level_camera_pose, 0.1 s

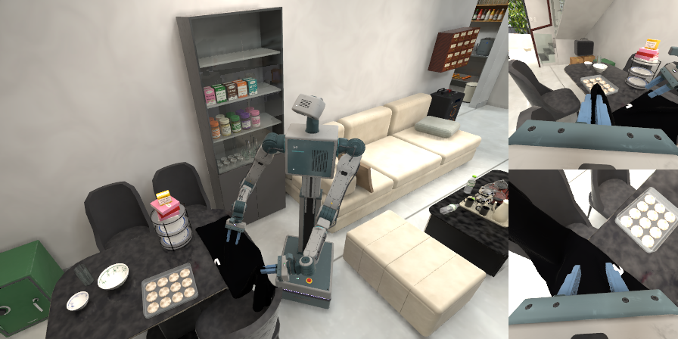R -219 1178 1038, -27 84 -46, -95 -15 28, 45. L -38 1081 763, -97 21 11, 11 0 99, 6. Camera 2162, -4 55 83, 100 8 0
R445794509473584454405485528045 L491770441403521511511500599006

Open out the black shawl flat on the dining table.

R445796512471584455405480523045 L491770441403521511511500599007
